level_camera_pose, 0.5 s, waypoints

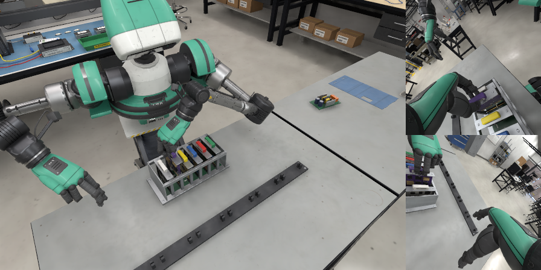R -325 548 378, 1 100 -1, 94 -1 -34, 96, tips 15 -12 123, 24 105 124, 6 106 125, -9 40 66, -21 39 60. L -121 601 579, -2 100 -1, 80 2 60, 9, tips 16 -33 124, 25 -57 126, 6 -58 125, -10 -43 56, -22 -42 51. Camera 773, -2 68 74, 100 2 0
R419637344501600499594499466096t500500500i500500500m500500500r500500500l500500500 L470650395498600499580502560009t500500500i500500500m500500500r500500500l500500500

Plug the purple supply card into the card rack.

Rt500501501 L469653395494600496580507560000t503485495i498509497m500506497l501501501
